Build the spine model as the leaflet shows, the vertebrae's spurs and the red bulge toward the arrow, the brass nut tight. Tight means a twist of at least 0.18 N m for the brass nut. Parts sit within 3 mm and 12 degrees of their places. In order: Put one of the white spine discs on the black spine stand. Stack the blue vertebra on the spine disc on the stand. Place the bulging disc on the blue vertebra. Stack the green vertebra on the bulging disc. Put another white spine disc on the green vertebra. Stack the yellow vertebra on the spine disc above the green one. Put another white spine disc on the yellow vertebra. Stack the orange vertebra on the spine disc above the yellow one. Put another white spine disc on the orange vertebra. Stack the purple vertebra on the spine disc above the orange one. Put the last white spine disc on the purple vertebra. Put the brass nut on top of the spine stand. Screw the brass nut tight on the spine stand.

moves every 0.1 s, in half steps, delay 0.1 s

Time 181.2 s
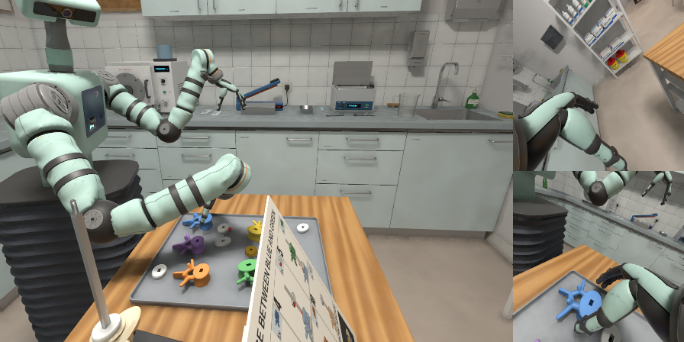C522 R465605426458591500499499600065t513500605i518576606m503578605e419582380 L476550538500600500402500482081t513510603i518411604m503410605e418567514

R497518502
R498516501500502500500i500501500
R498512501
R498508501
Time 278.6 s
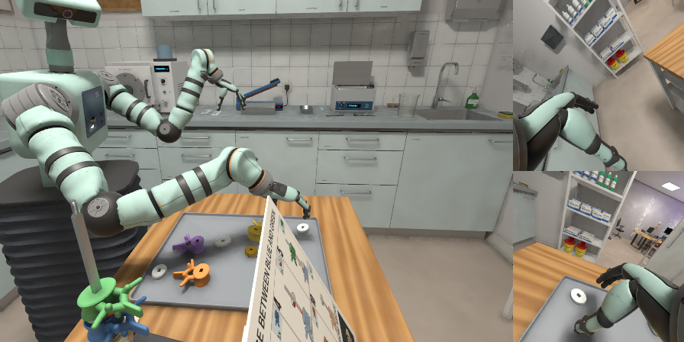C522 R524599416519591536593495463068t513499605i518579605m503580606e427576382 L476550538500600500402500482081t513510603i518411604m503410605e418567514

R529522518502522506500
R521514514501516504500
R513510510501512504500
R505504506
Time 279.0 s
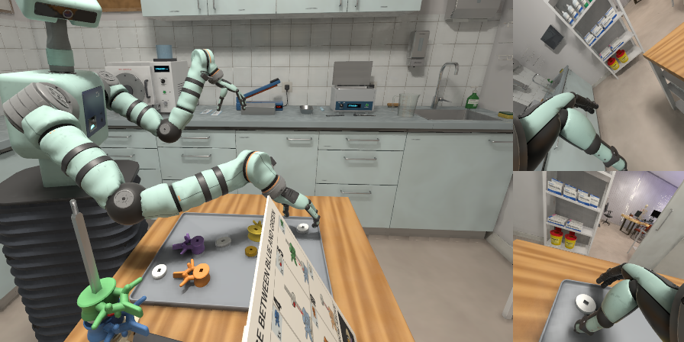C522 R531605419519592536587502450068t513499605i518579605m503580606e432575390 L476550538500600500402500482081t513510603i518411604m503410605e418567514

hold
R498496501499500498500
hold
hold
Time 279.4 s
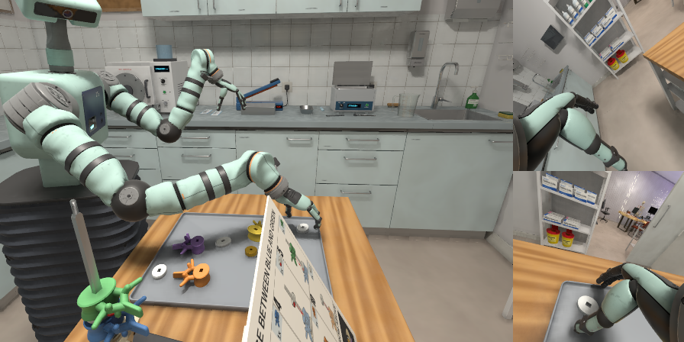C522 R532605419519592535586502448068t513499605i518579605m503580606e432575390 L476550538500600500402500482081t513510603i518411604m503410605e418567514

hold
Rt500499500i500502500m500495499
Rt500496500i498505500m500480493
Rt500493499i496508499m501462475
Rt500492498i496508498m501465464
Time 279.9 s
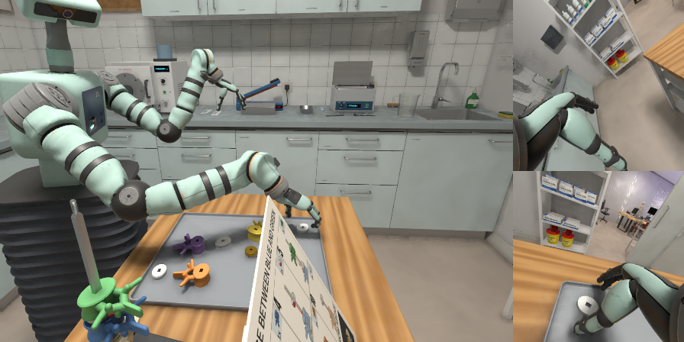C522 R532605419520592535586502448063t513495605i516584605m503557597e432575390 L476550538500600500402500482081t513510603i518411604m503410605e418567514

Rt500494499m502481468
Rm501494481
hold
Rm500499496
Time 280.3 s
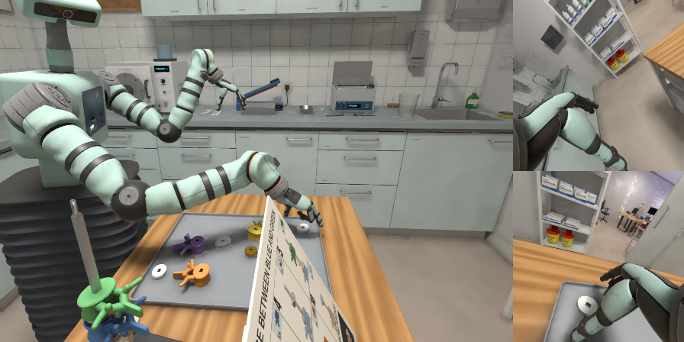C522 R532605419520592535586502448061t513490603i513589604m505537564e432575390 L476550538500600500402500482081t513510603i518411604m503410605e418567514

Rm500499498
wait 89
Rt500508501i499490502
R497498502t500514501i499484502
Rt500515501i500484501
